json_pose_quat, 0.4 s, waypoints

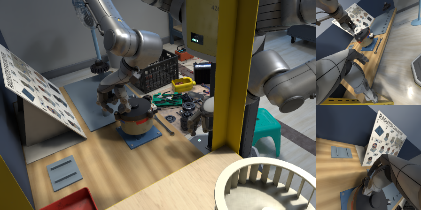R 587 15 108, 0 0 -100, 55 -83 0, 7, tips 17 34 122, 19 67 124, 7 47 80, -11 44 71. L 428 266 67, 0 0 -100, -56 83 0, 104, tips 9 10 133, 26 -112 134, 7 -112 135, -11 -43 71. Base. Camera 901 583 553, -53 -63 -56, -72 69 -8
{"right": {"position": [0.587, 0.015, 0.108], "rotation": [0.002, 0.958, 0.288, -0.002], "gripper": 0.007, "thumb": [0.017, 0.034, 0.122], "index": [0.019, 0.067, 0.124], "middle": [0.007, 0.047, 0.080], "ring": [-0.011, 0.044, 0.071]}, "left": {"position": [0.428, 0.266, 0.067], "rotation": [0.002, 0.295, -0.955, 0.001], "gripper": 0.104, "thumb": [0.009, 0.010, 0.133], "index": [0.026, -0.112, 0.134], "middle": [0.007, -0.112, 0.135], "ring": [-0.011, -0.043, 0.071]}, "base": [0.000, 0.000, 0.000]}

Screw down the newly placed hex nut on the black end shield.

{"right": {"position": [0.587, 0.014, 0.109], "rotation": [-0.001, 0.867, 0.498, -0.002], "gripper": 0.006}, "left": {"position": [0.428, 0.265, 0.067], "gripper": 0.103, "thumb": [0.008, 0.010, 0.133], "middle": [0.007, -0.113, 0.135]}}
